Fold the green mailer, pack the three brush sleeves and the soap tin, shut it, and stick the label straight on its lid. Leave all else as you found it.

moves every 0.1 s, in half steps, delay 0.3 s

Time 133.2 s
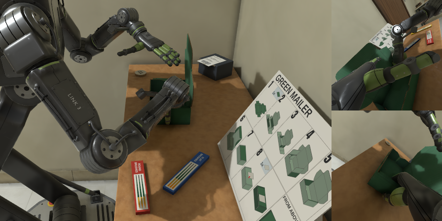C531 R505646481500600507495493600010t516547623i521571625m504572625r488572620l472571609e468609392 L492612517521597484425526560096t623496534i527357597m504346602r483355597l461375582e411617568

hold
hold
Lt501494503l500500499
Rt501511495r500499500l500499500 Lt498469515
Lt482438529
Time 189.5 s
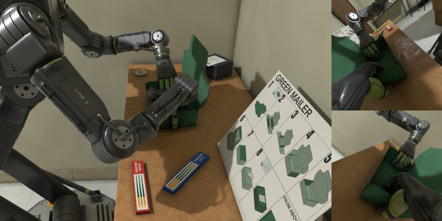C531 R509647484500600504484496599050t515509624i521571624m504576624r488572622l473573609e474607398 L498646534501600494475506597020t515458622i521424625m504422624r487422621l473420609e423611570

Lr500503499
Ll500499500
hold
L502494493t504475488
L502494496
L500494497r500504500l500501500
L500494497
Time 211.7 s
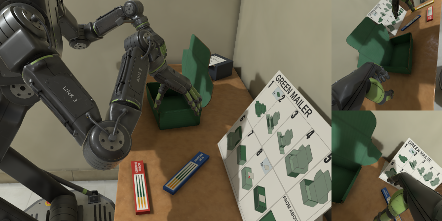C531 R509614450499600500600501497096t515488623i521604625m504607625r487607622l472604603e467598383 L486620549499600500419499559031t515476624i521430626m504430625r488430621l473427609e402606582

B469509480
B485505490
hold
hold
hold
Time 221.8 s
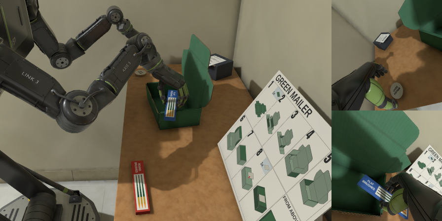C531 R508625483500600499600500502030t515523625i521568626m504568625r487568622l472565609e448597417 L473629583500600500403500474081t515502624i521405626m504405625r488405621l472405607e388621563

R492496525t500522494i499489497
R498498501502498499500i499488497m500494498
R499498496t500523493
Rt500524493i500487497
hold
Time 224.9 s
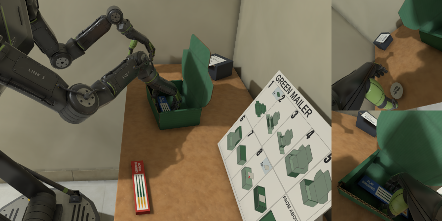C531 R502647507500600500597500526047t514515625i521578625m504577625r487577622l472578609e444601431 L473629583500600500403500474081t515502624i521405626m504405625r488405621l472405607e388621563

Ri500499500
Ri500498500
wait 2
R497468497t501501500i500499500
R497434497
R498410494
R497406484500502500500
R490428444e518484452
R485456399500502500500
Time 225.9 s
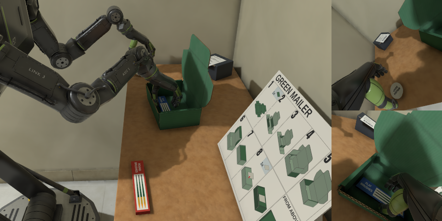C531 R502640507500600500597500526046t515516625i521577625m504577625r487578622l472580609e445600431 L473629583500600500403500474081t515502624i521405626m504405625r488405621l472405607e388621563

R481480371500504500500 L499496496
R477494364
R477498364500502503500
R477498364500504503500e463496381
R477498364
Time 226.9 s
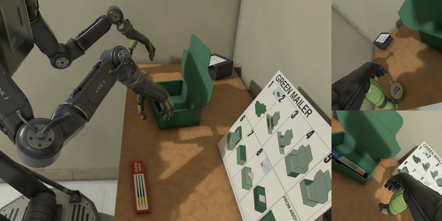C531 R494624451500600500598499521046t515517625i521577625m504577625r487578622l472580609e434598380 L473629583500600500403500474081t515502624i521405626m504405625r488405621l472405607e388621563

R478510381498502501500e423424415
R484524397498504501500
R490546436
R495556478
R499538498500500500500
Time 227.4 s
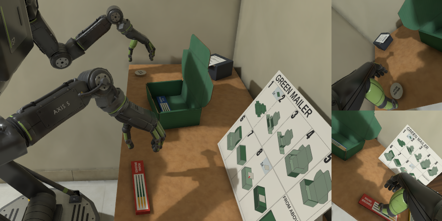C531 R488624416500600500598500518046t515517625i521577625m504577625r487578622l472580609e413582353 L473629583500600500403500474081t515502624i521405626m504405625r488405621l472405607e388621563

R500510503
hold
R496498501
R497500500t500494500i500506500m500506500r500506500l500506500
R499516498t500493500i500507500m500507500r500507500l501504500
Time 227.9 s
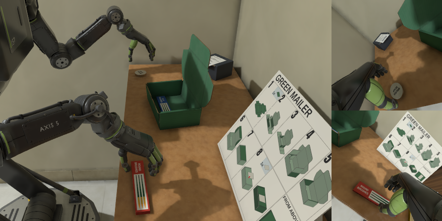C531 R487634408500600500599500517046t515517625i521577625m504577625r487578622l472580609e407580350 L473629583500600500403500474081t515502624i521405626m504405625r488405621l472405607e388621563

R499534498l501503500
R497540500l500503500
R497540497
R497538500t500499500l500502500
R497534500
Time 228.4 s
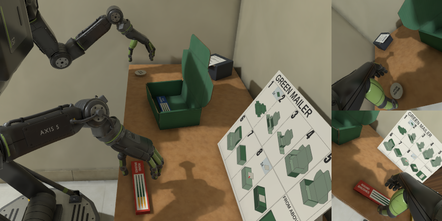C531 R487637407500600500599500517056t515511625i521583625m504583625r487584622l472584609e407581350 L473629583500600500403500474081t515502624i521405626m504405625r488405621l472405607e388621563

R498518501
hold
hold
R497500500t500505500i500494500m500494500r500494500l500494500
Rt500511500i500488500m500488500r500488500l500488500
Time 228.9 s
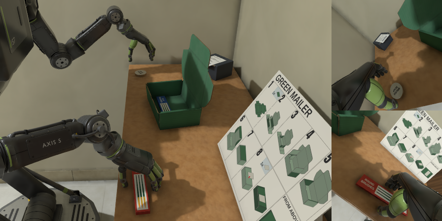C531 R486648407500600500599500517060t515509625i521584625m504584625r487585622l473587609e406585352 L473629583500600500403500474081t515502624i521405626m504405625r488405621l472405607e388621563

Ri500488500m500488500r500488500l500489500
Rt500511500i500488500m500488500r500488500l500489500
Rt500511500i500495500m500495500r500494500l500496500
Ri500495500m500496500r500496500l500495500
Rt501508498i500495499r500495500l500495500
R500496500t501516496i500491498m501495499r500495500l500494500
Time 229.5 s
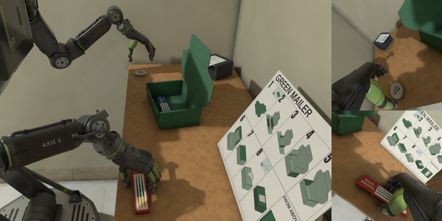C531 R486647407500600500599500517041t515516625i521573625m504573625r487573622l473575609e406585352 L473629583500600500403500474081t515502624i521405626m504405625r488405621l472405607e388621563

R500470500t502523493i500488496m501494497r501496499
R500438503r501496499
R499412508t501523494i499486497m500492498r501495498l500497500
R499406521r500496499
R506428562500498500500t500522494i499485496
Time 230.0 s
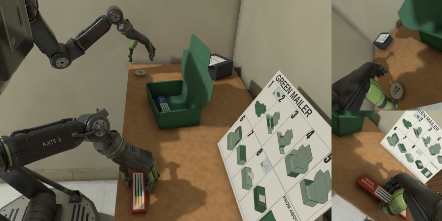C531 R486645407500600500599500517031t516522624i521568625m504568625r487567622l472566609e406584352 L473629583500600500403500474081t515502624i521405626m504405625r488405621l472405607e388621563

R515458604500496500500i500486496
R521480630500496500500t500520495i500487496m500494498
R521490637500496500500t500519495i500489497e588562601
R520494636500496500500t499518496e581546606
R519494634t499517496i500490497m500495498r500498499e575536612
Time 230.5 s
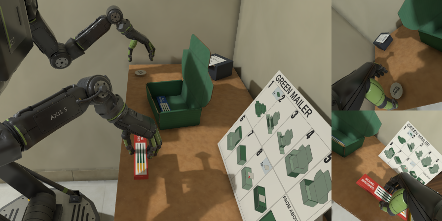C531 R488627417500600500598500518030t516522624i521567626m504567625r487566622l472563609e415586357 L473629583500600500403500474081t515502624i521405626m504405625r488405621l472405607e388621563

R519494634500496500500
R520494633t499516496
R522494634500496497500t500517496
R520496636500496497500t500519495
R520496633502496499500t500522494i499489497m501494498
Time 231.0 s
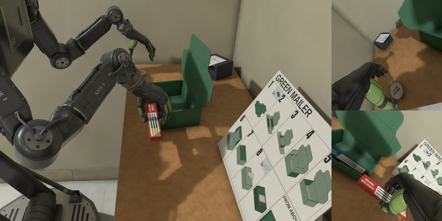C531 R495625457499600500598501521030t515521624i521567625m504567625r487566622l472563609e437599386 L473629583500600500403500474081t515502624i521405626m504405625r488405621l472405607e388621563

R519496629t501523494i499488497e526478618
R516496608502498499500t501523494e518474599
R512498581502498499500
R506498542
R500498510
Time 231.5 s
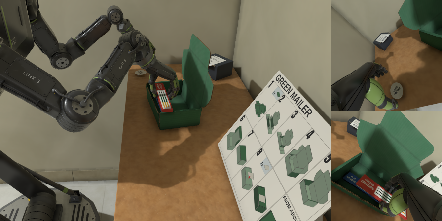C531 R500624491499600499597501524030t515521624i521567625m504567625r487566621l472563609e448597420 L473629583500600500403500474081t515502624i521405626m504405625r488405621l472405607e388621563

Rt500521495
hold
hold
Rt500520495i500489497
R499514498
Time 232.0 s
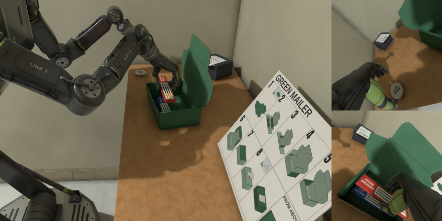C531 R503624506500600500597500525030t515522624i521567626m504567625r487566622l472563609e449594430 L473629583500600500403500474081t515502624i521405626m504405625r488405621l472405607e388621563

R500540497t500519496
R500560497
R497570497
R497564497i499490497m500495498
R499548498t500519496
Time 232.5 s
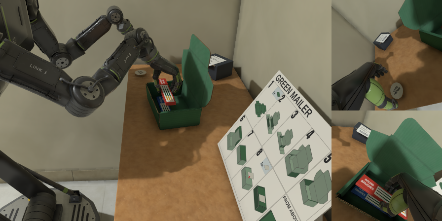C531 R503627506500600500597500525030t515521624i521567626m504567625r487566622l472563609e448596430 L473629583500600500403500474081t515502624i521405626m504405625r488405621l472405607e388621563

R499528498t500518496
R499510498
Rt500519495
R497498497
Rt501521495i500489497m500494498
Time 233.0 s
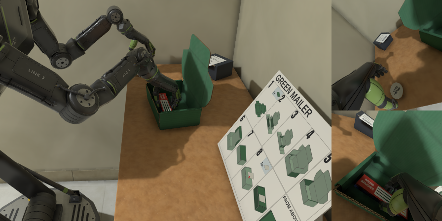C531 R503644506500600500597500525031t515521624i521567625m504567625r487566621l472563609e444601431 L473629583500600500403500474081t515502624i521405626m504405625r488405621l472405607e388621563

Rt500510498i500494499m500497499r500499500
Rt500499500i500499500m500499500r500499500
Rt500498500i500502500m500502500r500502500l500502500
Rt500496500i500504500m500504500r500504500l500505500
Rt500494500i500510500m500510500r500512500l499514500
Ri500509500m500509500l500515500
Rt500499500i500506500
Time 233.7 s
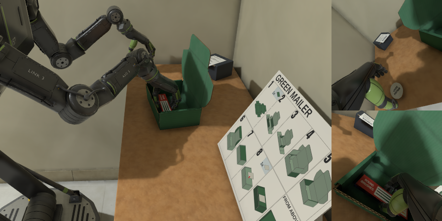C531 R503644506500600500597500525034t515519624i521568626m504567625r487566622l472563609e444601430 L473629583500600500403500474081t515502624i521405626m504405625r488405621l472405607e388621563

Rt500502500
hold
hold
R499468498
R499436498e519476498
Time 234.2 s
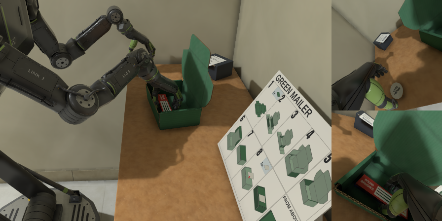C531 R503644506500600500597500525048t515515624i521577626m504577625r487578622l472580610e444601430 L473629583500600500403500474081t515502624i521405626m504405625r488405621l472405607e388621563

R500416490500502500500e525468493
R500414472500508500500
R504438432500524500500
R507468391500538500500
R508488370500546500500
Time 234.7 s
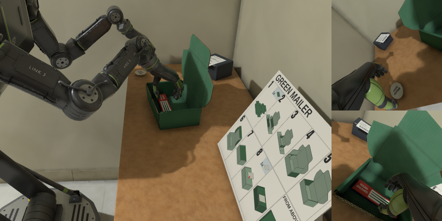C531 R503631504500600500597500524046t515516624i521578626m504577625r487578622l472580609e447598429 L473629583500600500403500474081t515502624i521405626m504405625r488405621l472405607e388621563

R508496367498548501500
R508500367498546501500e489506432
R508500367498546501500e487504430
R510498366500548500500e484504436
R510498366500548500500e482502440
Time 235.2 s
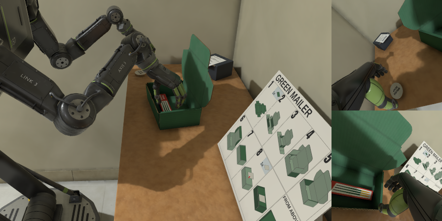C531 R505624474500600500599500486046t515516624i521578626m504577625r487578622l472580609e446599414 L473629583500600500403500474081t515502624i521405626m504405625r488405621l472405607e388621563

R508498367498548501500e480498444
R508500367498548501500e480496447
R508498370500546500500e482494450
R506496368500546500500e482492453
R506496368498548501500e485488456
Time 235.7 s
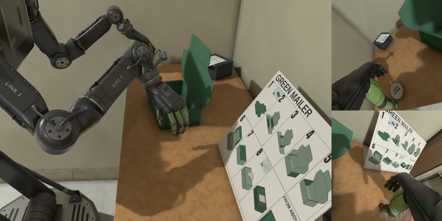C531 R508624442500600500586500448046t515516624i521578626m504577625r487578622l472580609e441600396 L473629583500600500403500474081t515502624i521405626m504405625r488405621l472405607e388621563

R506496368498548501500
R506496368500546500500
R506496368499546498500
R506498368497546500500
R506500368498546501500
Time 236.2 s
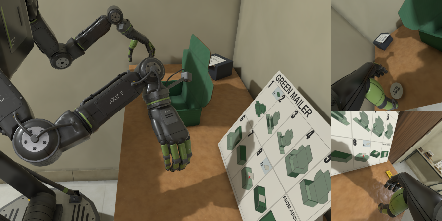C531 R510623402500600501551501414046t515516624i521578626m504577625r487578622l472580609e436597383 L473629583500600500403500474081t515502624i521405626m504405625r488405621l472405607e388621563

R507512381500542500500e505476483
R505526401499534498500
R502544442499522498500
R499552483
R500536503
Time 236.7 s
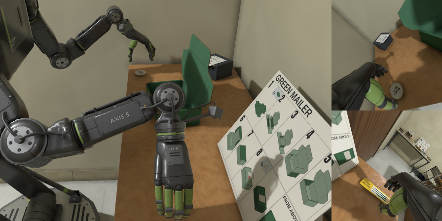C531 R512626367499600501512501401046t515516624i521578626m504577625r487578622l472580609e435592376 L473629583500600500403500474081t515502624i521405626m504405625r488405621l472405607e388621563

hold
hold
hold
hold
hold
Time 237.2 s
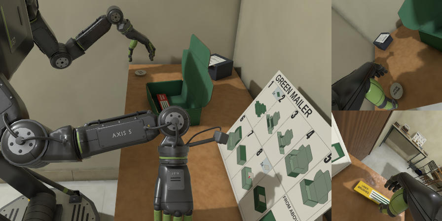C531 R513634363500600501505501400046t515516624i521578626m504577625r487578622l472580609e435594377 L473629583500600500403500474081t515502624i521405626m504405625r488405621l472405607e388620563

hold
R497498503
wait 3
R498516501t500493500i500507500m500507500r500507500l500507500
R497534500
R496542498
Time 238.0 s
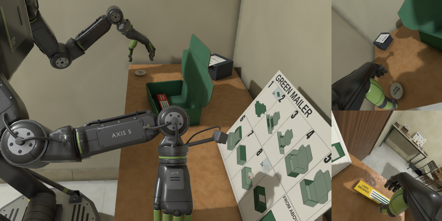C531 R512635363500600500505500400046t515516624i521578626m504577625r487578622l472580609e435594377 L473629583500600500403500474081t515502624i521405626m504405625r488405621l472405607e388620563

R499540498
R499538498
R497532500
R497518500
hold
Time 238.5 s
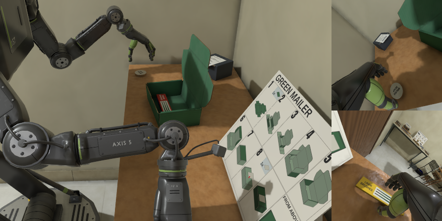C531 R513644363500600501505501400060t515509624i521584626m504584625r487585622l472587609e434596379 L473629583500600500403500474081t515502624i521405626m504405625r488405621l472405607e388620563

hold
hold
Rt500513500i500489500m500488500r500488500l500489500
hold
Rt500513500i500488500m500488500r500488500l500490499
Rt500504500i500495500m501500500l500495499
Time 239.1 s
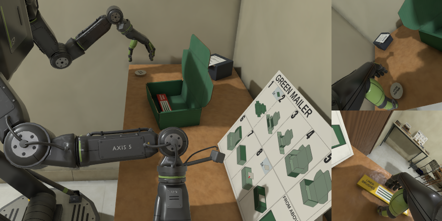C531 R513648362500600500505500400059t515510625i521584626m504584625r487585622l472587610e434598380 L473629583500600500403500474081t515502624i521405626m504405625r488405621l472405607e388620563

Rt501508498i500495499m500498500r500495500l500494500
Rt501517496i500490498m500495499r500496500
Rt502522494i500487497m500492498r501496499l500496500
Rr501496499
Rt501519494i499487497m500493498r501496499l500498500
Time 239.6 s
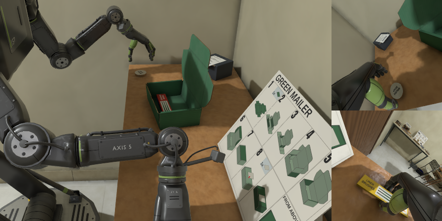C531 R513648362500600500505500400034t515523624i521573625m504572625r487570622l472572609e434597380 L473629583500600500403500474081t515502624i521405626m504405625r488405621l472405607e388620563

Rl500498500
hold
Rt500519495
hold
R497484503
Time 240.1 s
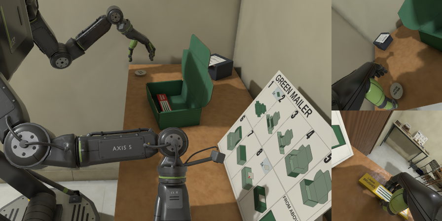C531 R513648362500600500505500400030t517526623i521572625m504571625r488569622l472568609e434598380 L473629583500600500403500474081t515502624i521405626m504405625r488405621l472405607e388620563

R497454503
R500422503500498500500
R498404510500496500500e509472480
R494414541500486500500e506480485
R490442586500470500500t499520494
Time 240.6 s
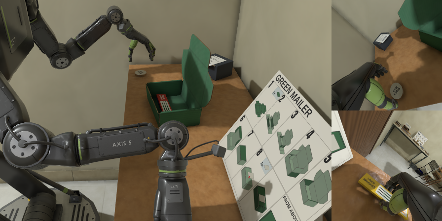C531 R513641363500600500506500400030t516525624i520571625m504570625r488569622l472567609e434597379 L473629583500600500403500474081t515502624i521405626m504405625r488405621l472405607e388620563

R488470618500458500500
R488490631501454502500
R489498635501452502500e507518528
R490498634500452500500e511512530
R490496634500452500500
